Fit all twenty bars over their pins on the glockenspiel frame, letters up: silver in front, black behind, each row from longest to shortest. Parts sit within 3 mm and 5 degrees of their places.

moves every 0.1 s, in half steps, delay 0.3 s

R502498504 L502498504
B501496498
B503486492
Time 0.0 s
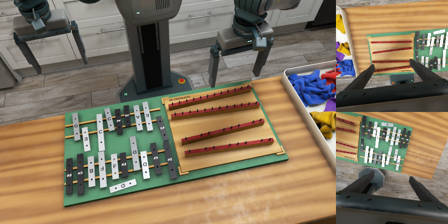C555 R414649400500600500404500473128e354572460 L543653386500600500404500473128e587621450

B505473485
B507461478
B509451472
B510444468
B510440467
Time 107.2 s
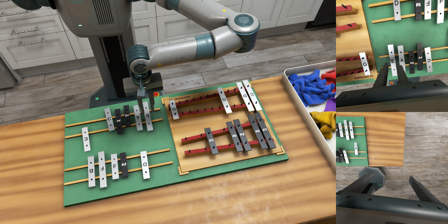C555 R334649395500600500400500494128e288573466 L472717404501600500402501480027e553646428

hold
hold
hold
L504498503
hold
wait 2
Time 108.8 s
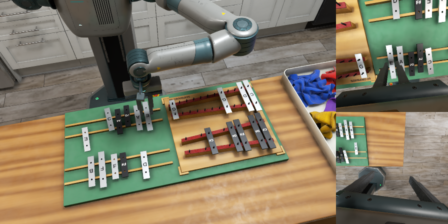C555 R335649395500600500400500494128e288573466 L472720404500600500402500480027e553648428

L501508502
hold
hold
hold
L501498502500500500473
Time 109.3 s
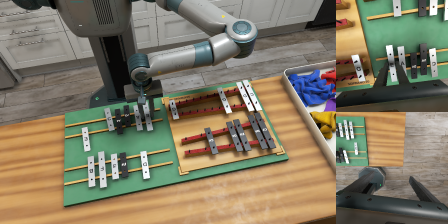C555 R335649395500600500400500494128e288573466 L472724404500600500402500480027e553650429

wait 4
L499498503
hold
hold
hold
L503478501
L507454501
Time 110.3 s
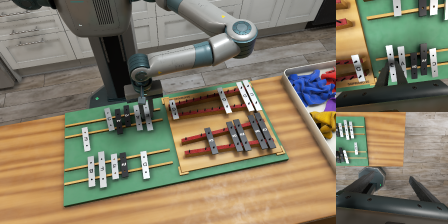C555 R335649395500600500400500494128e288573466 L472724404500600500402500480021e553650429

L531432506
L559424511
L589436517
L612454521e575476591
L626476522e578488606
L632488521e577492615
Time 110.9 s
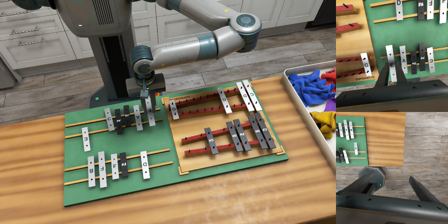C555 R334649395500600500400500494128e288573466 L478713405500600499402500480021e560644436

L634498525
L634498525
L634498525
L636500524
L636500524
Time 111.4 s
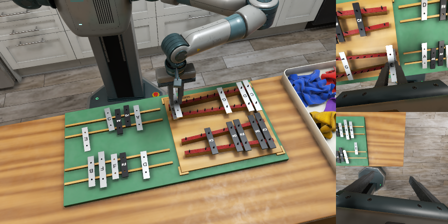C555 R335649395500600500400500494128e288573466 L506709409499600500402499480021e577643462

L634498525
L631498527
L629500528
L624502526
L615506524
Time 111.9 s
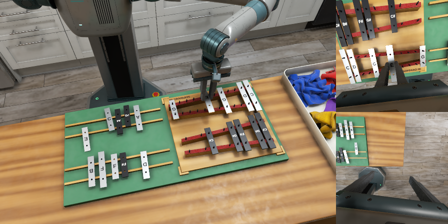C555 R335649395500600500400500494128e288573466 L536709414499600500402499480021e585644487

L589512517
L561516512
L531510506
L512504505
hold
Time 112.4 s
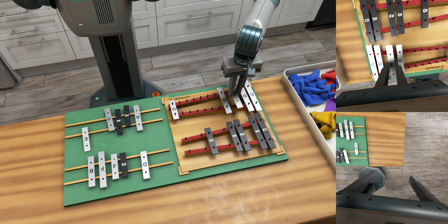C555 R335649395500600500400500494128e288573466 L560711419499600500402499480021e586645501

hold
hold
hold
hold
L496496500
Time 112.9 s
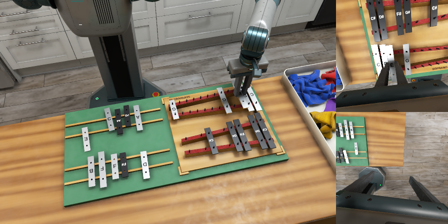C555 R335649395500600500400500494128e288572466 L563712420500600500402500480021e586645502

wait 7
L496502500
L496506500
L496510500
L496512500
L498514501
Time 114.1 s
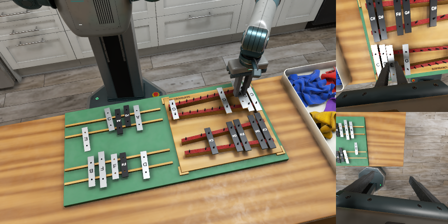C555 R335649395500600500400500494128e288572466 L563712419500600500402500480021e586645501

L498516501
hold
L498504501
hold
hold
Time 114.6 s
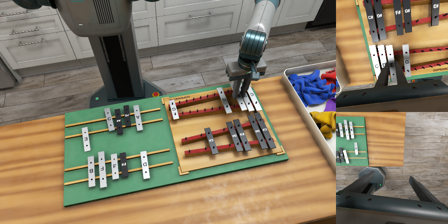C555 R335649395500600500400500494128e288572466 L562716419500600500402500480021e586646501

L498498501500500500515
L498498501500500500506
hold
hold
hold
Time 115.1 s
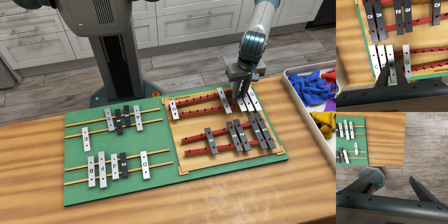C555 R335649395500600500400500494128e288572466 L562716419500600500402500480027e586646501

hold
L494478501
L484460495
L454456477
Re499500498 L422468458e492490427
L396484443e487490400
L384494438e480490388
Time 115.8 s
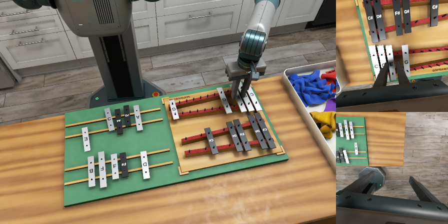C555 R335649395500600500400500494128e288572466 L561713418500600500402500480027e586645498

L377500437e473496380
L376500435e465496378
L375498434e456492374
L373496435e450494375
L376496435e442496377
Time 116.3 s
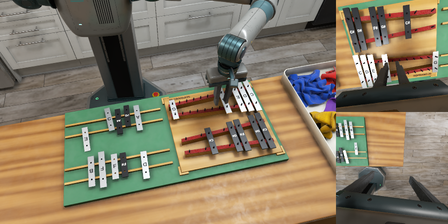C555 R335649395500600500400500494128e288572466 L538710405500600500402500480027e582644475

L376496435e434496379
L379496436
L379496436
L379496436
L378498435
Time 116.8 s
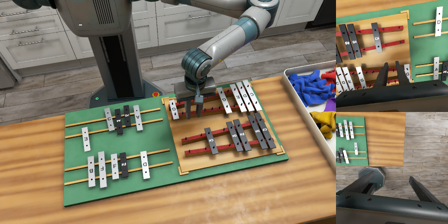C555 R335649395500600500400500494128e288573466 L511710390500600500402500480027e569642448

L376498435
L377498437e400496409
L377500437
L380500438
L379500436
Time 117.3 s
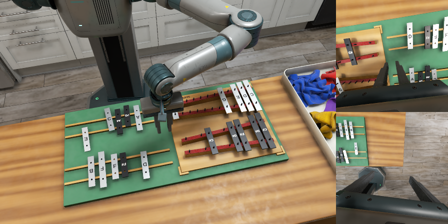C555 R335649395500600500400500494128e288573466 L481710374500600501402500480027e549642425

L378500435
L379504434
L381508433e373506446
L390520437e379508457
L402530446
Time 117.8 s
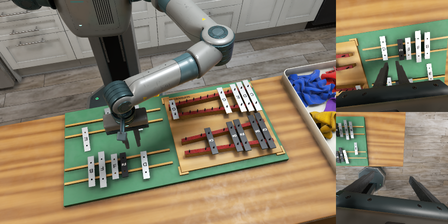C555 R335649395500600500400500494128e288573466 L455710359500600501402500480027e524643409

L430542463
L459542479
L486530492
L499514498
hold
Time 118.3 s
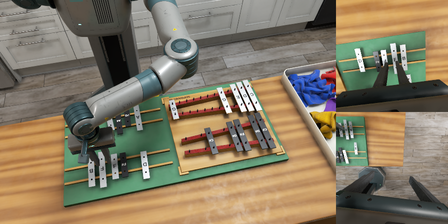C555 R334649395500600500400500494128e288572466 L436716349500600501402501480027e502646401

L501500502
hold
hold
hold
hold
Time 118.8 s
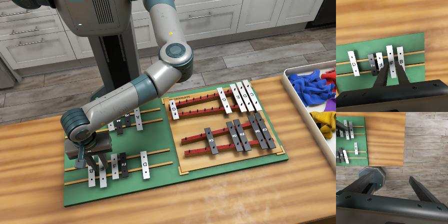C555 R335649395500600500400500494128e288572466 L435719348500600500402500480027e501647401

hold
hold
hold
L505498504
L506498503
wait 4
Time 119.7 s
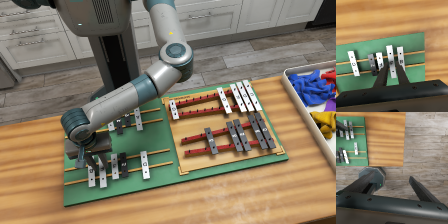C555 R334649395500600500400500494128e288572466 L435719348500600500402500480027e502647401

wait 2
L501506502
L501516502
L500524500
L500524500
hold
L501506502
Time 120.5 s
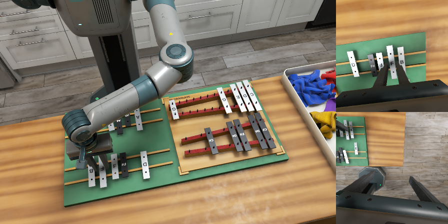C555 R334649395500600500400500494128e288572466 L435722348500600500402500480027e502649401

hold
hold
hold
L501498502500500500473
hold
hold
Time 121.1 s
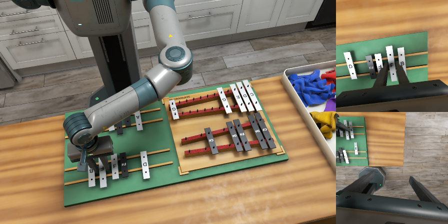C555 R334649395500600500400500494128e288572466 L435724348500600500402500480027e501650401

hold
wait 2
L505476504
L511456508
L533434519
Re503502494 L558428535e563458516
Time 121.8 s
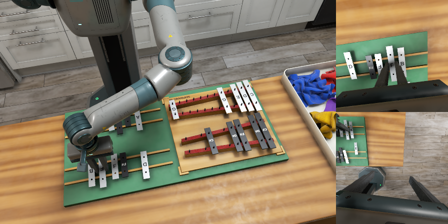C555 R334649395500600500400500494128e288572466 L435723348500600500402500480021e501650401

L586438549e592460527
L603456560
L613478566
L615488569
L614496572
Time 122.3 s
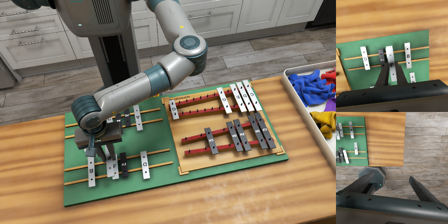C555 R335649395500600500400500494128e288573466 L448711355500600499402500480021e517642406

L615498574
L616498571e607500571
L618498570e604496578
L619498567
L621498566
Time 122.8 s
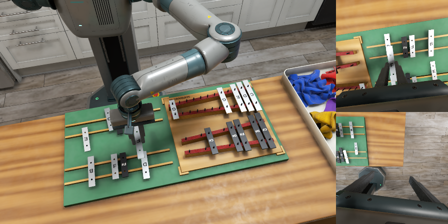C555 R335649395500600500400500494128e288573466 L472709370500600499402500480021e542642419

L621498566
L618500566
L614500568
L612498567
L614496568e566498608
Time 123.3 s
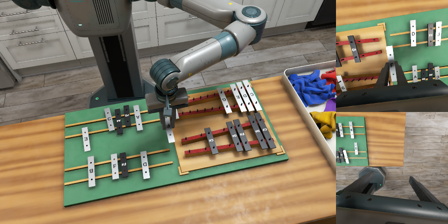C555 R335649395500600500400500494128e288573466 L501709386500600499402500480021e563642440

L614496568
L617496568
L615498569
L615496569
L614494568
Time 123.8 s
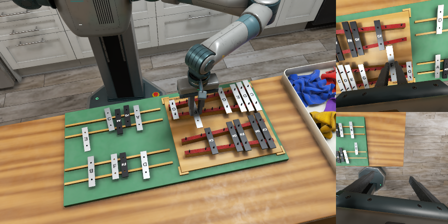C555 R335649395500600500400500494128e288572466 L526709400500600500402500480021e578643465

L610498563
L600504557
L576512547
L552514533
L527512520
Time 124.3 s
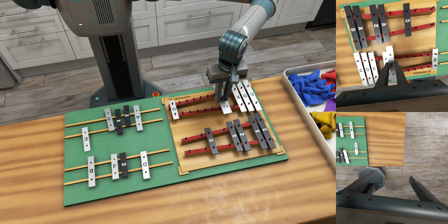C555 R335649395500600500400500494128e288572466 L548709413499600500402499480021e585644490

hold
L502500504
hold
hold
hold
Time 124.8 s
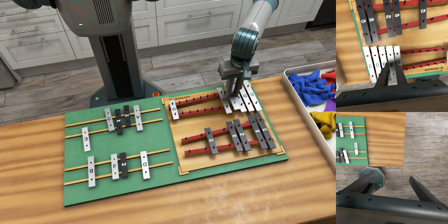C555 R335649395500600500400500494128e288572466 L555711417500600500402500480021e586645496

hold
L496498502
L496498500
hold
hold
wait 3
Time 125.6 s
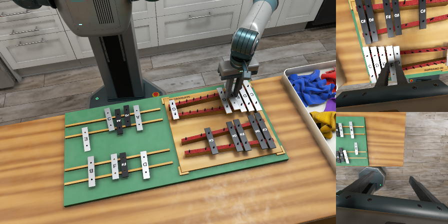C555 R335649395500600500400500494128e288572466 L555711417500600500402500480021e586645496

hold
L500500504
L503502505
L503504505
L502506504
L500508504
L499512503
L499516503
L499516503
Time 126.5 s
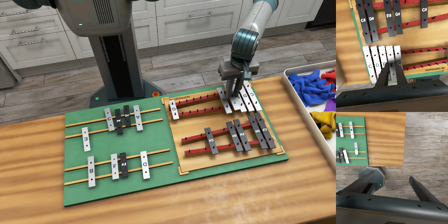C555 R335649395500600500400500494128e288572466 L555713418500600500402500480021e586645497

L500512504
hold
hold
hold
L499498503500500500514
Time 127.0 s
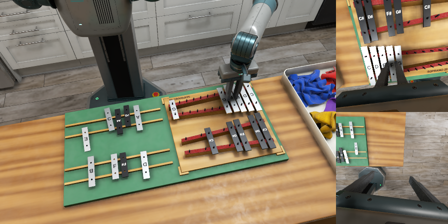C555 R335649395500600500400500494128e288572466 L555716418500600500402500480021e586646497

L499498503500500500507
L499498503
hold
hold
hold
L494478501
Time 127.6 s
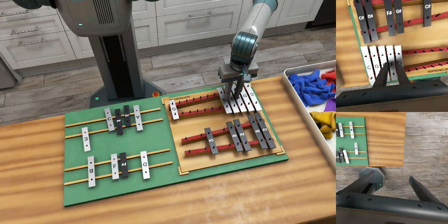C555 R335649395500600500400500494128e288572466 L555716418500600500402500480028e586646497

L482460501
L449458494
L411470487
Re501500497 L382484480e486490416
L368492476
L364496476
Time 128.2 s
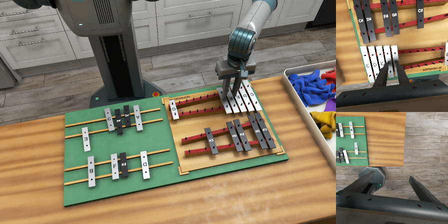C555 R335649395500600500400500494128e288572466 L548711417500600499402500480028e586645493

L363498479
L366498480
L368498479e455492383
L366500480
L366498480
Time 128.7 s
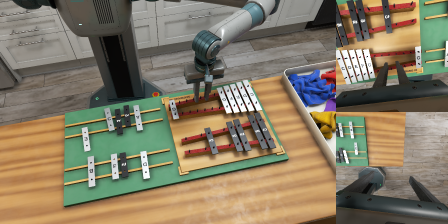C555 R335649395500600500400500494128e288572466 L516710411501600500402501480028e580644470

L365498482
L366498484
L365502482e410494385
L369508481
L378520480
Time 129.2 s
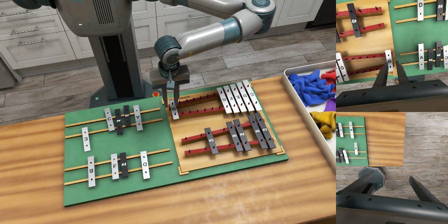C555 R335649395500600500400500494128e288572466 L490710406501600500402501480028e566643443

L392532481
L425542488
L459542495
L484528500
hold
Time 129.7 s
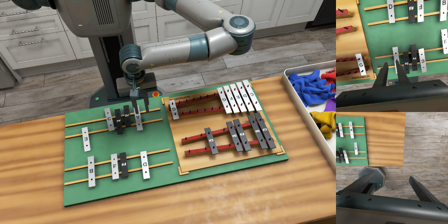C555 R334649395500600500400500494128e288573466 L464716402501600500402501480028e547644423

hold
L500500500
hold
hold
hold
hold
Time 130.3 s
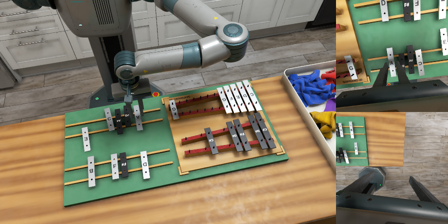C555 R335649395500600500400500494128e288573466 L463719401500600500402500480028e545647421

hold
hold
hold
L504498503
hold
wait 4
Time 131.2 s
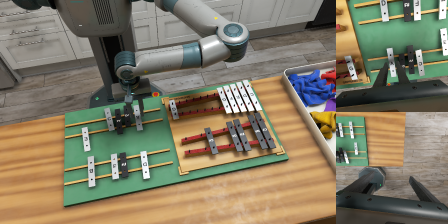C555 R335649395500600500400500494128e288573466 L463719401500600500402500480028e545647422

hold
hold
L502510504
L503520505
L501526506
L500524504
L501516502
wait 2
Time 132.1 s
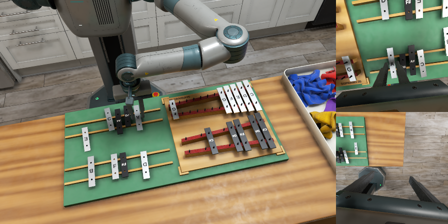C555 R335649395500600500400500494128e288573466 L463723402500600500402500480028e545650422

hold
L499498503500500500472
hold
hold
hold
hold
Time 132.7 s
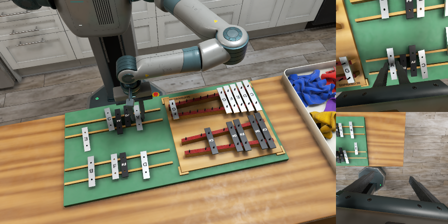C555 R335649395500600500400500494128e288573466 L463724402500600500402500480021e545650422

hold
L504480503
L509458504
L534436509
L561430512
L592440518e573462567
L613458520e589472588
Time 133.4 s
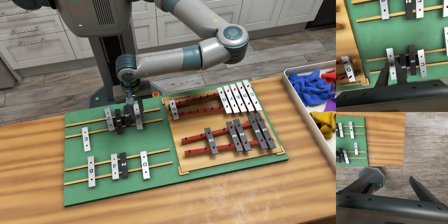C555 R335649395500600500400500494128e288573466 L464720402500600500402500480021e547647423

L628474521
L632488521
L633492523
L632494524
L631496522
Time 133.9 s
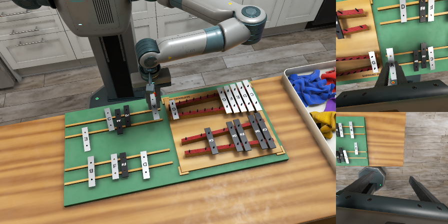C555 R335649395500600500400500494128e288573466 L489710406499600500402499480021e566642443

L630498520
L630496520
L628494521
L623496522
L613502520
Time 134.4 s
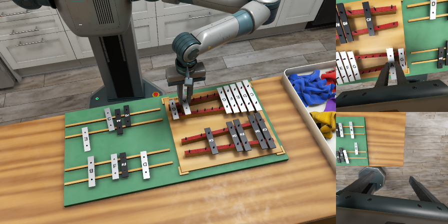C555 R335649395500600500400500494128e288573466 L514709410499600500402499480021e580644469

L588510516
L559516511
L529514507
hold
hold
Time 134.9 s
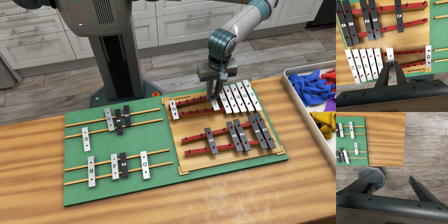C555 R335649395500600500400500494128e288572466 L540710414499600500402499480021e585645486

hold
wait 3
L496496502
hold
hold
L498498501
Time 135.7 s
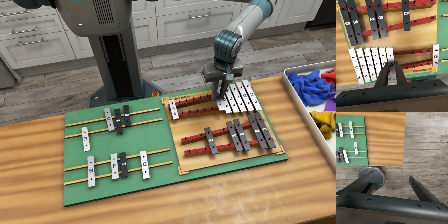C555 R335649395500600500400500494128e288572466 L541712415500600500402500480021e585645488

hold
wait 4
L499502503
L501508502
L502514504
L501516502
